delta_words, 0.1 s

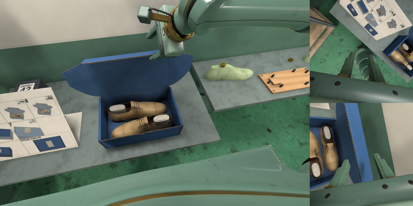R -8 276 385, -47 74 48, -16 -61 78, 56. L -489 195 45, -4 99 16, 76 -7 65, 30. Base. Head -12 57. Camera 678, 0 84 54, 100 0 0

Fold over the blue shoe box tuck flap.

R left 2 away 12 tipnear 9 tipright 2 L right 0 B500500500 E499500
